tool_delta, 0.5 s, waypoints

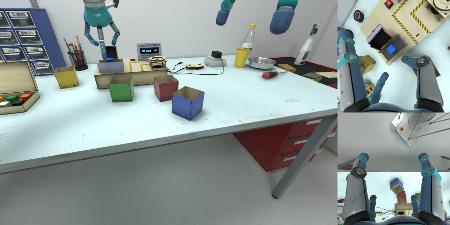R 140 8 224, 0 100 0, -86 0 52, 126, tips 0 -73 123, 72 0 123, 0 72 123, -72 0 123. L -239 99 616, -12 91 40, 96 1 27, 43, tips 0 31 123, 96 0 108, 0 -26 123, -96 0 108. Camera 292, 0 55 83, 100 0 0

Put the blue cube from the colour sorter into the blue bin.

R500500499 L511504530501503496498t500497500i500500500m500498500r500500500
